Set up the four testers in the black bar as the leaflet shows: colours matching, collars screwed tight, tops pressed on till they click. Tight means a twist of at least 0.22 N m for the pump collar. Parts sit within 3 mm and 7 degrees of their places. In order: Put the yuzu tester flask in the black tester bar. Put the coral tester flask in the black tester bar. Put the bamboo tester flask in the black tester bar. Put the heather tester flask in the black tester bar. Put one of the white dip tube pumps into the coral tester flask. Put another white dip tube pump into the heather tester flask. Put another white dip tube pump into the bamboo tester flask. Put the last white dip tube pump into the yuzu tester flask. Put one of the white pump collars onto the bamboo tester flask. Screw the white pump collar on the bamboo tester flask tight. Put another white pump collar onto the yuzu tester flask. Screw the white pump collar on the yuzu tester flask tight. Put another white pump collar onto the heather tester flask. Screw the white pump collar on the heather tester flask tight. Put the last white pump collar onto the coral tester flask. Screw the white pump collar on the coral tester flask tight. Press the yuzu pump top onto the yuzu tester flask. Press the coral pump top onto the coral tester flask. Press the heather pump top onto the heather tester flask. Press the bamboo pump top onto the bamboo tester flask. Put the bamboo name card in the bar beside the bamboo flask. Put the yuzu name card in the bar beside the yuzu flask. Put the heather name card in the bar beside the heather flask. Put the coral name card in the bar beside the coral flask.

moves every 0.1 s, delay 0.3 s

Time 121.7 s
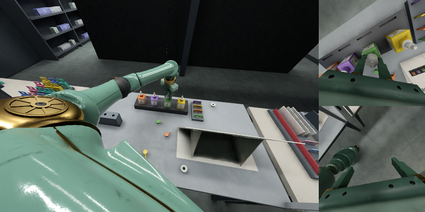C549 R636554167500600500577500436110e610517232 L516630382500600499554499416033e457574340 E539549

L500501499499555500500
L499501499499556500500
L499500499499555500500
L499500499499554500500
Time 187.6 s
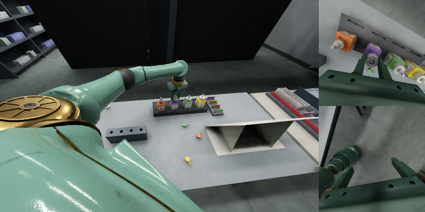C549 R636554167500600500577500436110e610518232 L527627376501600500595499530033e462565343 E539549

L500499499500504500500
L500500499500522500500
L499501500500542500500
L499501499499552500500
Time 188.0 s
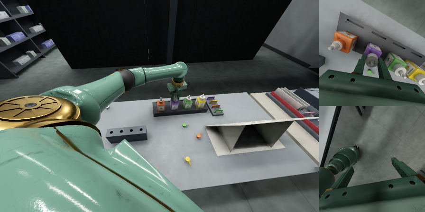C549 R636554167500600500577500436110e610518232 L527628376501600500595499531033e462566342 E539549

L499501499499554500500
L500501499499554500500
L500501499499554500500
L500501499499555500500
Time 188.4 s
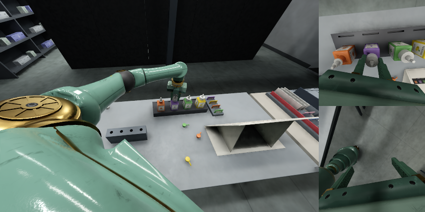C549 R636554167500600500577500436110e610518232 L527628376501600500595499469033e462567342 E539549

L499501499499554500500
L499501498499554500500
L499500498499554500500
L500500499498555500500
